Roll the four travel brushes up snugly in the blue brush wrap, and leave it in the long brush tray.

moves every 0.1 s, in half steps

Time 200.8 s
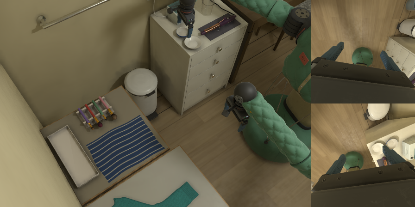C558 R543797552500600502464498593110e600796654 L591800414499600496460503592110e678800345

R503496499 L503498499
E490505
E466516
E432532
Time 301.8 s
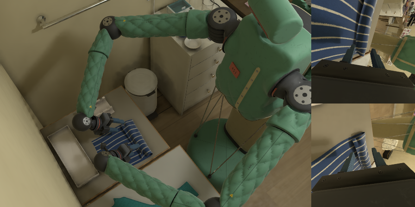C558 R455839431572566522557426536051e452772539 L474841396554567552555426539047e558792314

R496482518477502528500 L503492505485502521500e493476494
R496484516479504528500 L503492505485502521503e495478495
R496486518479504528500 L505494507485502519500e497484497
R498488518477504528503 L505494507485502519504e497482497
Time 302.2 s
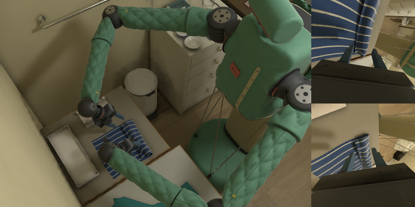C558 R454836434558581510570444544051e455767552 L474839397545578544564438545054e559786311

R500494516477504528500 L504496509485502519500
R501496515479502528497 L506496512485502521503
R503496515481500529500 L506498512487500520500
R505498515481500529500 L504498509487500520503
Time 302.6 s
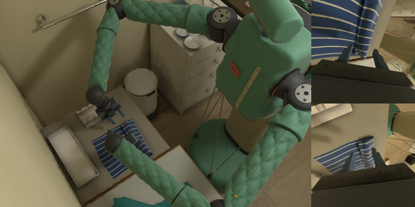C558 R453835439537593494581471551049e460764565 L474838400531589533574455550061e560782309

R509500516481500529500 L506498512483502519500
R511500517481500529500e522492546 L505500513483502519500
R514498518481500530500 L504502517483502519500
R517496516481500530500 L506502520483500519505
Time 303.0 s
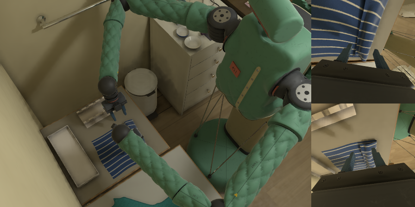C558 R455835442516597480585497553049e466762578 L475838403518596522580473554064e558778309

R519498515481500530503 L507502524483500519500
R521496515481500530497 L506506526484502517500e476486517
R525496516481500529500 L506506528484502517500
R527496514481500529497 L506506528483502519504
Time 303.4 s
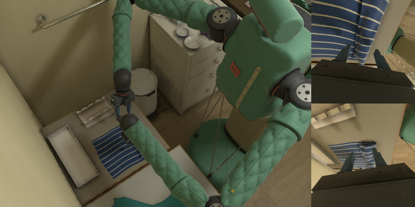C558 R459834446494594466582524551047e473762589 L476839409505599509583491556069e555774311

R524496512484500525500 L505506524486500515500
R521496509487500520500 L504506519489500512500
R514496503493500511500 L504502511494500507500
R506498501497500503497 L503500503
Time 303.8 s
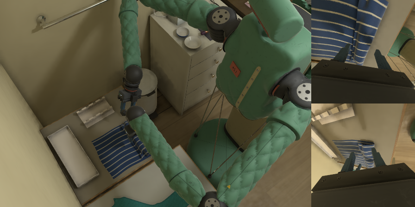C558 R463834448481589458578540549049e477763595 L477840413496600501583503556073e552773314

R502498498500500502500
hold
R504496499
hold
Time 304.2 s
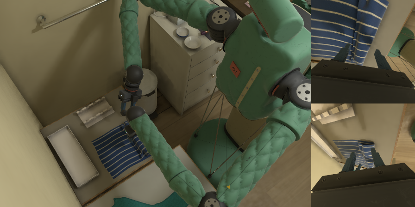C558 R463834448480588457578541548046e478763595 L477840413496600501583502556073e552773314

hold
L502502500500500500503
L504510501500500500497
L505516503
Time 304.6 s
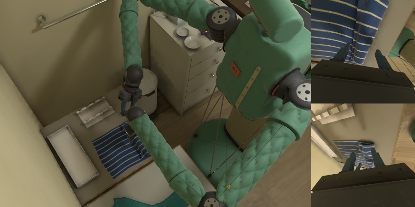C558 R463834448480588457578541548046e478763595 L477841414496600501583502556076e552774314

L505518505500500502497
L503522503500500502497
L502522500
L502520500
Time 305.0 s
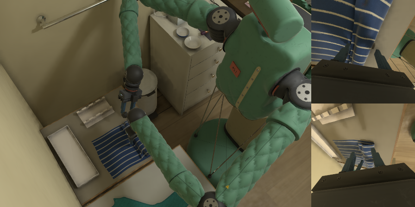C558 R463834448480588457578541548046e478763595 L477847414496600501583503556073e552777315

L502518500500500500497
L502514498
L504508499500500500497
hold
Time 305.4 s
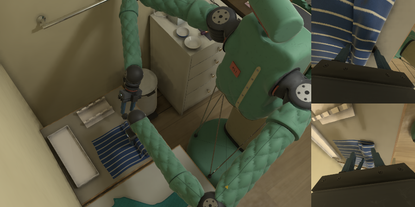C558 R463834448480588457578541548046e478763595 L477850414496600501583503556066e552779315

L502498500
L502498500500500500497
L506496501
L508496502500500500497
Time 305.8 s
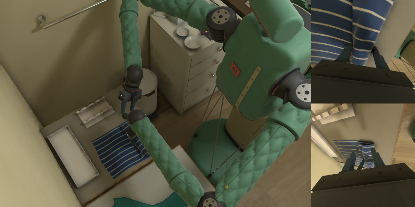C558 R463834448480588457578541548046e478763595 L478850414496600501583503556060e552779315

hold
L504498501500500500497
hold
L504498501500500500497
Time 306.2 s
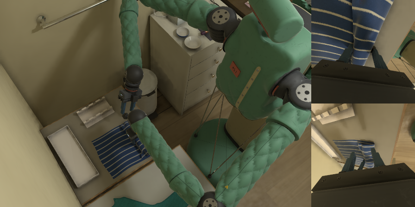C558 R463834448480588457578541548046e478763595 L478850415496600501583503556054e552779315

hold
L502496500500500500497
L502496500
L502496500500500500497
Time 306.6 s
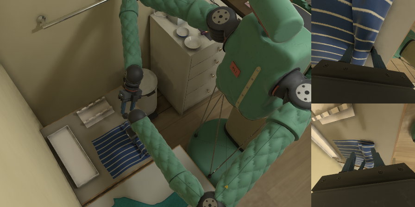C558 R463834448480588457578541548046e478763595 L478850415496600501583503556052e552779315

hold
L502498498500500502497
hold
L504496499500500500497
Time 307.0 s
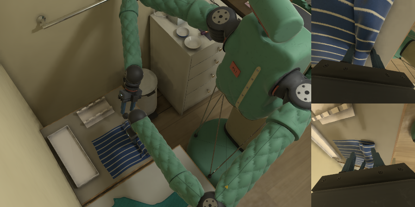C558 R463834448480588457578541548046e478763595 L478850415496600500583503556046e552779315

hold
L502498500500500500497
L502498500
hold
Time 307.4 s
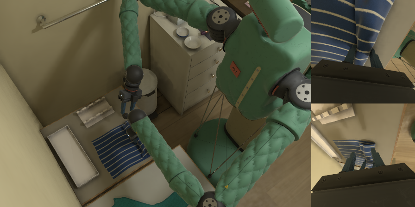C558 R463834448480588457578541548046e478763595 L478850415496600500583503556040e552779315

L502496498500500500497
hold
L502498500500500500497
hold
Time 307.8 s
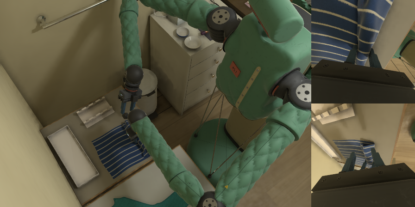C558 R463834448480588457578541548046e478763595 L478850415496600500583503556034e552779316

L502498498500500500497
Le495496503
hold
hold
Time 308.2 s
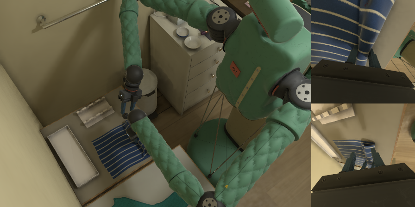C558 R463834448480588457578541548046e478763595 L478850415497600500583503556031e551778315

hold
L502496500500500500497
hold
L504496501500500502497
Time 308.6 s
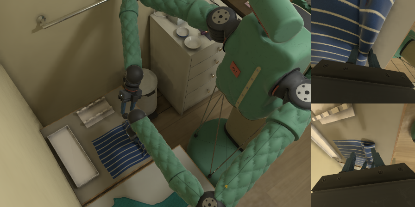C558 R463834448480588457578541548046e478763595 L478850415497600500583503556028e551778316

hold
hold
L502498498500500500496
L502498498500500500509
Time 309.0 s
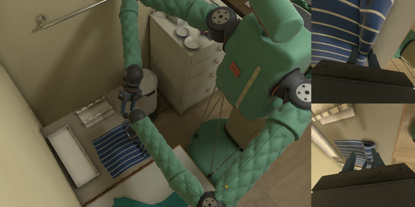C558 R463834448480588457578541548046e478763595 L478850415496600500583503556028e551778315

hold
hold
L502496500
hold
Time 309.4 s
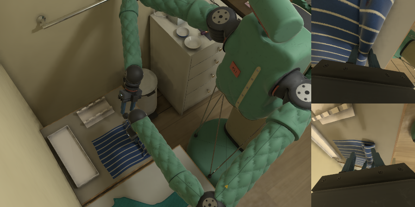C558 R463834448480588457578541548046e478763595 L478850415496600500583503556028e551778315

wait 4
L502496498
L503496497502500498500
L505494497506500493500
L504494499509500488500
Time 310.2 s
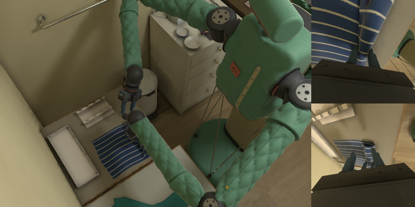C558 R463834448480588457578541548046e478763595 L478849414500600503583499556028e552779315

L504492501513500480500
L504490501516500475500
L504490501516500473500
L504490501516500473500
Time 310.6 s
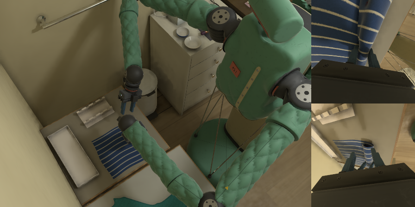C558 R463834448480588457578541548046e478763595 L478849414516598513581480555028e552782316

L504490501516500473500
L504492499518500473500
L502490498518500473500
L502490498516500473500e489520522
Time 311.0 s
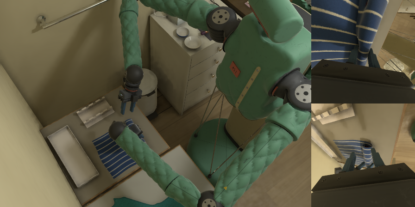C558 R463834448480588457578541548046e478763595 L478849414538589527573453550028e552787318

L504492501516500475500e486520524
L504492501516500475500e488526526
L504492501518500473500e487530528
L502492498518500473500
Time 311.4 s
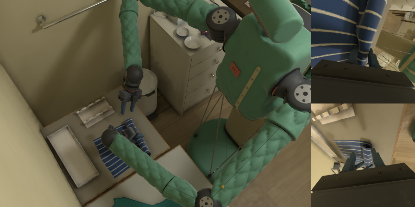C558 R463834448480588457578541548046e478763595 L478849414552577536564436543028e551791322

L502494498516500473500
L502494500516500473500
L504494501513500478500
L504494499510500484500
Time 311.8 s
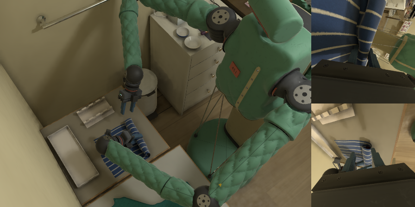C558 R463834448480588457578541548046e478763595 L478849414566560545549420535028e550797326

L502494498507500489500
L504496501505502495500
L502496500502500498500
L502498500
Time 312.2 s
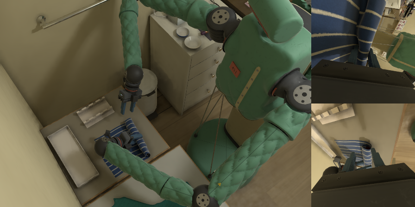C558 R463834448480588457578541548046e478763595 L478849414569556546545417532028e550799328

L502498500500500500500
hold
hold
hold
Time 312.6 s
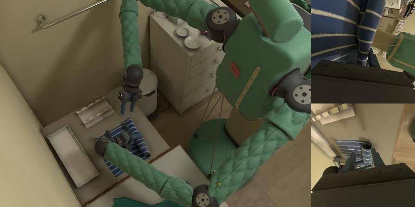C558 R463834448480588457578541548046e478763595 L478849415569556546545417532028e549799328

R508498492502502502504
R512500482505504505500e475508464
R519502471508506508500
R523504462509508512500
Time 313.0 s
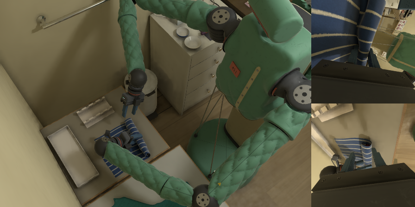C558 R466834444475589462577542547050e473764589 L478849415569556546545417532028e549799328

R523506460511508513500
R523508460511508513505
R523508460511508513500
R521508460511508513500
